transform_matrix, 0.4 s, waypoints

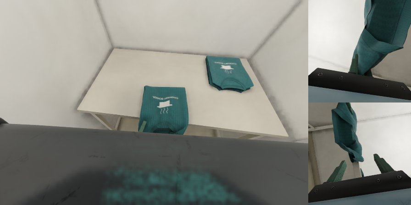R 247 -150 798, 93 35 16, -17 1 99, 82. L 353 73 803, 90 -31 29, 30 -1 -95, 9. Base. Camera 142 5 1372, 53 4 -85, 7 -100 0
right matrix: -0.339 -0.169 0.925 0.247 0.938 0.007 0.345 -0.150 -0.065 0.986 0.156 0.798; gripper: 0.082
left matrix: -0.302 0.303 0.904 0.353 -0.950 -0.011 -0.313 0.073 -0.085 -0.953 0.291 0.803; gripper: 0.009
base: 0.000 0.000 0.000

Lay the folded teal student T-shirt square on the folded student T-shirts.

right matrix: -0.297 -0.299 0.907 0.252 0.950 0.007 0.313 -0.153 -0.100 0.954 0.282 0.784; gripper: 0.091
left matrix: -0.302 0.305 0.903 0.353 -0.949 -0.013 -0.314 0.073 -0.084 -0.952 0.294 0.803; gripper: 0.004
